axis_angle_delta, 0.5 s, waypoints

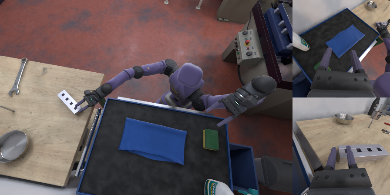R 712 -199 53, 99 3 -14, 7 -96 26, 26. L 289 245 313, 84 -5 -55, -6 -100 0, 50. Camera 590 200 769, -28 -31 -91, -82 58 5

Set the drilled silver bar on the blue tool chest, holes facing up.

right position: -0.1 -0.2 -0.2
left position: 0.0 -0.1 0.0; rotation: 0.97 0.22 0.09 0.4
